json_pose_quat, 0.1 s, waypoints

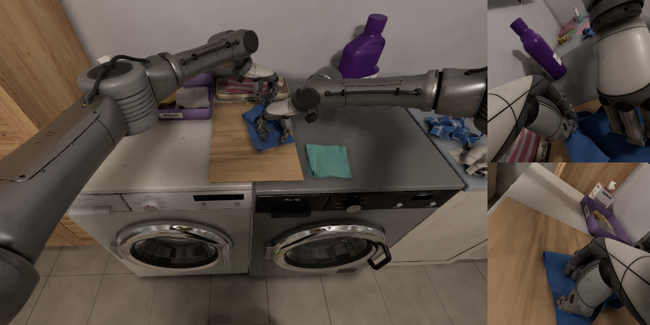R 697 -96 23, 0 0 -100, 37 93 0, 36, tips 14 24 134, 25 77 135, 7 77 135, -11 76 131. L 814 -77 79, 4 -11 -99, -36 93 -12, 0, tips 18 -45 133, 24 -59 136, 6 -60 135, -11 -54 131. Base. Head 0 49. Camera 135 -1 547, 66 0 -76, 0 -100 0
{"right": {"position": [0.697, -0.096, 0.023], "rotation": [0.001, 0.186, 0.982, 0.000], "gripper": 0.036, "thumb": [0.014, 0.024, 0.134], "index": [0.025, 0.077, 0.135], "middle": [0.007, 0.077, 0.135], "ring": [-0.011, 0.076, 0.131]}, "left": {"position": [0.814, -0.077, 0.079], "rotation": [0.011, -0.182, 0.982, -0.057], "gripper": 0.000, "thumb": [0.018, -0.045, 0.133], "index": [0.024, -0.059, 0.136], "middle": [0.006, -0.060, 0.135], "ring": [-0.011, -0.054, 0.131]}, "base": [0.000, 0.000, 0.000], "head": [0.000, 0.851]}

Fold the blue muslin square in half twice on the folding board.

{"right": {"position": [0.697, -0.096, 0.019], "rotation": [0.003, 0.186, 0.982, 0.007], "gripper": 0.009, "thumb": [0.016, 0.044, 0.130], "index": [0.024, 0.067, 0.133], "middle": [0.007, 0.071, 0.133], "ring": [-0.011, 0.072, 0.131]}, "left": {"position": [0.815, -0.077, 0.078], "rotation": [0.009, -0.183, 0.982, -0.055], "thumb": [0.020, -0.065, 0.124], "index": [0.022, -0.045, 0.129], "middle": [0.006, -0.052, 0.132]}, "base": [-0.001, 0.000, 0.000], "head": [0.006, 0.858]}
